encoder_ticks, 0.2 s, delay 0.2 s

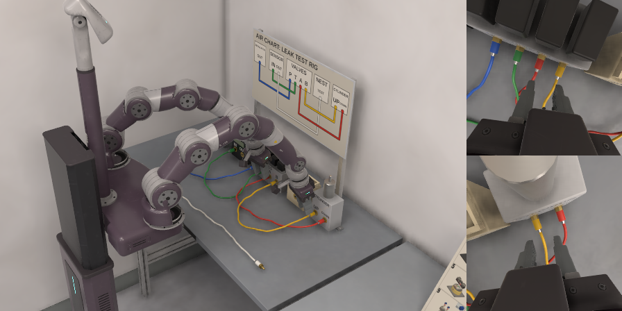R joints 11 41 17 83 0 23 -1, 568 -285 91, 26 -5 -96, -17 -99 0, 32. L joints -27 44 25 62 -15 36 48, 565 -29 91, 27 4 -96, 18 -98 1, 32. Torso joints 762. Base. Camera -612 -1555 1438, 47 69 -55, 83 -56 0
2170,2520,2242,2988,2050,2313,2033,32,1742,2553,2334,2754,1877,2461,2600,32,762,0,0,2048

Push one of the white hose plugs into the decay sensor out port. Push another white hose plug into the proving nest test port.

2179,2425,2304,3100,1910,2248,2340,32,1767,2398,2444,2906,1783,2407,2864,32,762,0,0,2048
